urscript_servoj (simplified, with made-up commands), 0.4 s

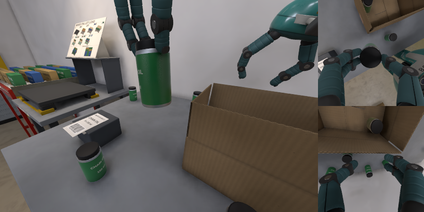R joints 107 81 -99 113 92 -60 -8, 492 -261 1018, 33 8 -94, 41 88 22, 58, tips 0 -38 145, 12 37 146, -12 37 147. L joints 87 40 -47 108 -83 99 -65, 380 11 1082, -1 -24 -97, -88 -46 13, 40, tips 0 29 145, 12 -28 146, -12 -29 146. Torso joints 485. Base. Head 0 26. Camera 200 0 1072, 90 0 -44, 0 -100 0
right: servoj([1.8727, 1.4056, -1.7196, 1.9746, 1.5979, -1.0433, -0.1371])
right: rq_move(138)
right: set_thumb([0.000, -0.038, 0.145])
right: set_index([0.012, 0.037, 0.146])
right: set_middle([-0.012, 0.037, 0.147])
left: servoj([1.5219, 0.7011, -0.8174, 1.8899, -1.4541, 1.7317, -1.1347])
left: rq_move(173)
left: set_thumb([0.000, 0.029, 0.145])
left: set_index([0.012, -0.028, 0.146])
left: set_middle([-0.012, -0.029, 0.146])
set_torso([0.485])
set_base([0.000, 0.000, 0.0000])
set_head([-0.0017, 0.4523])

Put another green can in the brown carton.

right: servoj([1.8147, 1.3986, -1.7446, 1.7143, 1.8300, -1.0625, -0.5070])
right: set_middle([-0.012, 0.038, 0.146])
left: servoj([1.7247, 0.4156, -0.8752, 1.6195, -1.4926, 1.7074, -1.0812])
left: rq_move(204)
left: set_thumb([0.000, 0.017, 0.142])
left: set_index([0.012, -0.020, 0.144])
left: set_middle([-0.012, -0.020, 0.144])
set_torso([0.484])
set_base([0.000, 0.000, 0.0003])
